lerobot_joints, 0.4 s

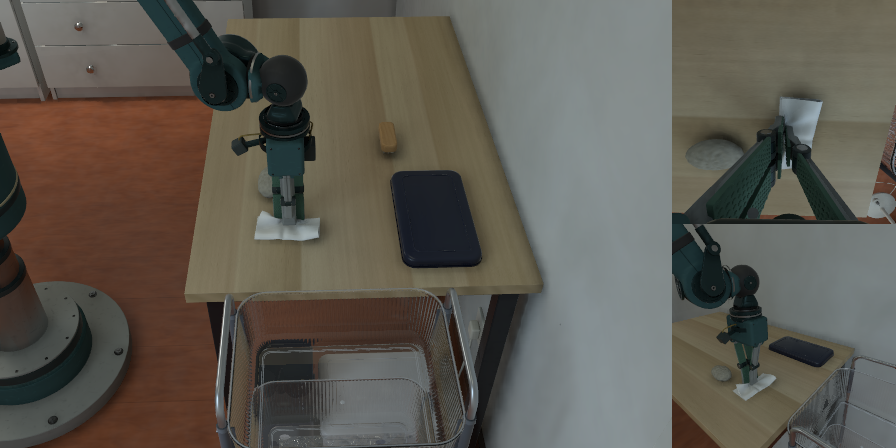R joints -30 43 149 0 90 -15, 704 397 24, 0 0 -100, 72 -70 0, 2. Torso joints 153. Camera 1450 -285 940, -49 54 -68, 74 68 1
{"j1.pos": -30.5, "j2.pos": 42.8, "j3.pos": 149.1, "j4.pos": 0.0, "j5.pos": 90.2, "j6.pos": -15.2, "grip.pos": 1, "t1.pos": 153.4}

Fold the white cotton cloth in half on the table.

{"j1.pos": -29.9, "j2.pos": 41.0, "j3.pos": 147.2, "j4.pos": 0.1, "j5.pos": 90.2, "j6.pos": -15.8, "grip.pos": 0, "t1.pos": 153.4}
